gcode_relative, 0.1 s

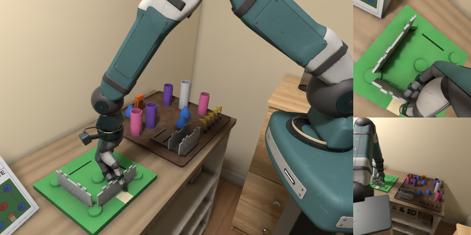R 527 -25 53, -47 41 -78, 58 -53 -62, 16, tips 14 27 125, 21 55 126, 4 60 125. Base. Camera 402 454 557, -4 -86 -51, -100 -1 9

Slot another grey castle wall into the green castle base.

G91 G1 X0.0 Y0.0 Z0.0 A0.0 B0.0 C0.0 S35.2
M100 (index) 0.0 1.4 0.4
M100 (middle) 0.0 1.2 0.0
